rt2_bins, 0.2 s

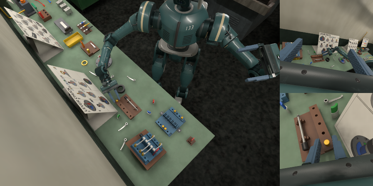R 536 -276 46, 50 58 -64, 75 -66 0, 28. L 413 305 501, 44 -89 -7, -87 -44 22, 110. Base. Camera 888 92 1062, -39 -21 -90, -33 94 -7

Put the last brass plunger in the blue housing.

0 128 128 125 128 128 128 191 128 128 128 128 128 128 0 128 128 128
